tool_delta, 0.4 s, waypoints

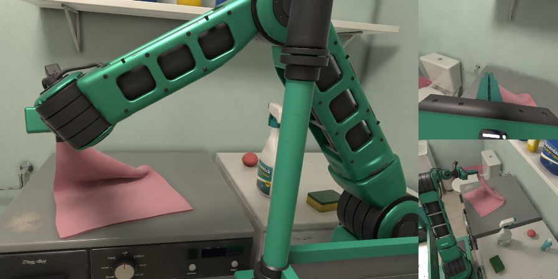R -347 202 726, -46 31 83, 88 0 48, 3. Camera 1266, 2 28 96, 100 -7 0

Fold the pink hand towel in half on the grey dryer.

R495500499499500500498
